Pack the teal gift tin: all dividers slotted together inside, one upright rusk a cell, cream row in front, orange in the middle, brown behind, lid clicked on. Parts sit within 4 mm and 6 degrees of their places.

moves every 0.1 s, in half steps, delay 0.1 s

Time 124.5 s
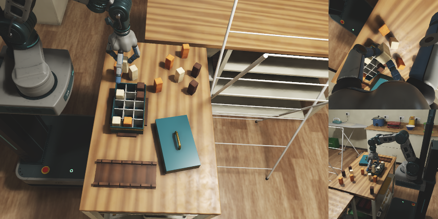C559 R477711430500600501600500492029t500476657i627500635m500524657r374500636e409624438

R486506438499492502500e510486497
R494506471e509490501
hold
hold
hold
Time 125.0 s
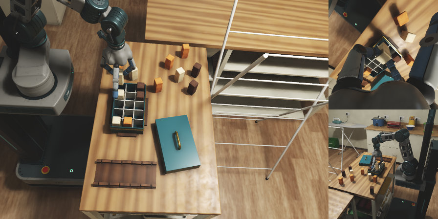C559 R474712416500600500600500499029t500476657i627500635m500524657r374500636e410621436

R504510498
R504520495501500498500
R502538497
R501554498
R500564500
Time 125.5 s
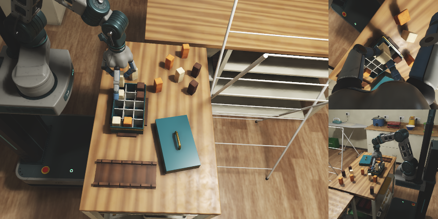C559 R475716416500600501600500499029t500476657i627500635m500524657r374500636e412622436

R500566500
R500560500
R500550500
R500530500
R500514500
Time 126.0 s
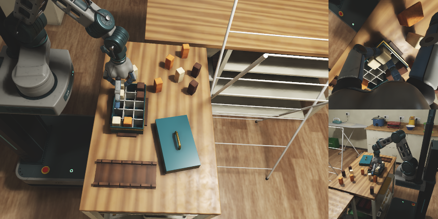C559 R475732416500600501600500499029t500476657i627500635m500524657r374500636e418626434

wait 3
Rt500500501m500501500
Rt500500499m500499500
Rt500498500m500502500
R500494500t500496500m500504500
R500470500t500491500i499500501m500509500r501500501
